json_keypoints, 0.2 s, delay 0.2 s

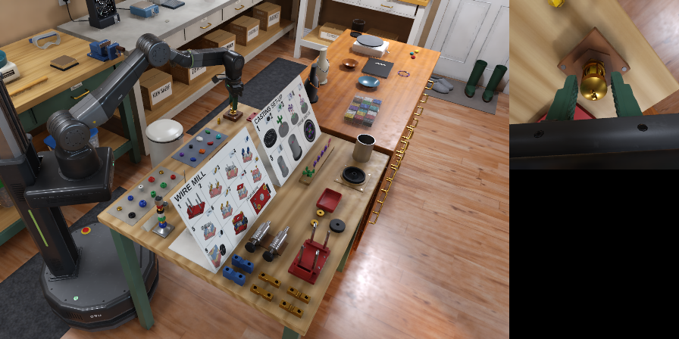R 730 292 69, 0 0 -100, -18 98 0, 37. Base. Camera 468 -1245 1064, 18 72 -67, 98 -20 5
{"arm": {"points": [729.7, 292.6, 188.9, 734.9, 264.5, 69.0, 724.5, 320.3, 68.9]}, "base": [0.0, 0.0, 0.000]}

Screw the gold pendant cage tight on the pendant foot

{"arm": {"points": [730.3, 292.5, 189.2, 755.7, 280.5, 69.1, 704.4, 304.6, 69.3]}}
